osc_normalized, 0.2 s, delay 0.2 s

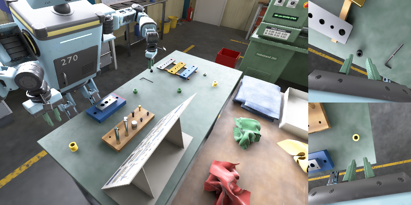R 374 -300 151, 0 0 -100, 6 -100 0, 22. L 269 443 51, 0 0 -100, 31 -95 0, 38. Base. Camera 944 -408 660, -44 60 -67, 78 62 4

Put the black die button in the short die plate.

[0.000, 0.000, 0.000, 0.000, 0.000, 0.000, 0.61, 0.007, 0.009, -0.074, 0.000, 0.000, 0.000, 0.31, 0.000, 0.000, 0.000]
